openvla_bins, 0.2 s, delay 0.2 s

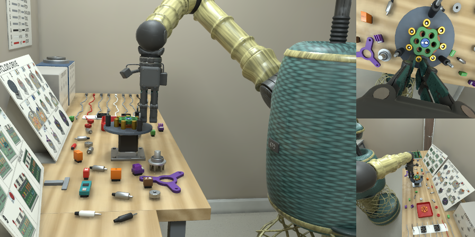R -88 -8 1085, -6 97 23, -7 -23 97, 13. Camera 375, 5 -97 -23

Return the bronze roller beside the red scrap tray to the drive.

128 128 128 128 128 128 21
